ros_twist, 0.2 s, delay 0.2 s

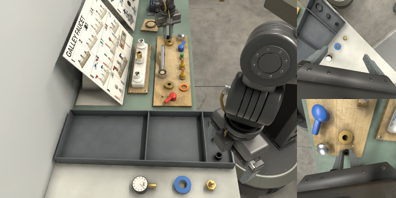R 387 -450 27, 0 0 -100, 98 -17 0, 18. L 602 250 239, 0 0 -100, 0 100 0, 110. Camera 838 406 761, -22 -58 -78, -90 42 -7

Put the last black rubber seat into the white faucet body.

right_twist: {linear: {x: 0.003, y: 0.000, z: 0.003}, angular: {x: 0.00, y: 0.00, z: 0.00}}
right_gripper: {position: 0.013}
left_twist: {linear: {x: 0.000, y: 0.000, z: 0.000}, angular: {x: 0.00, y: 0.00, z: 0.00}}
left_gripper: {position: 0.110}
